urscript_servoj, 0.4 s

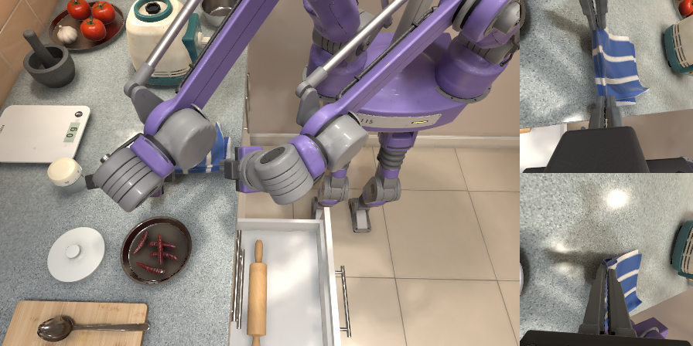R joints 39 37 113 -25 109 -137, 318 -575 484, -57 -11 -82, -82 -4 58, 3. L joints -49 51 106 41 86 -33, 308 -444 485, -50 -48 -72, -81 -3 58, 2. Torso joints 325. Camera 680 -350 1090, -51 -3 -86, -3 100 -2
servoj([0.6735, 0.6381, 1.9670, -0.4308, 1.8988, -2.3908]) # right
rq_move(245) # right
servoj([-0.8514, 0.8914, 1.8465, 0.7076, 1.4942, -0.5720]) # left
rq_move(248) # left
set_torso([0.325])

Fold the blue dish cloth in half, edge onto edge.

servoj([0.6452, 0.7184, 1.9550, -0.4251, 1.9111, -2.3623]) # right
rq_move(191) # right
servoj([-0.8172, 0.9691, 1.8207, 0.7085, 1.5196, -0.5921]) # left
rq_move(191) # left
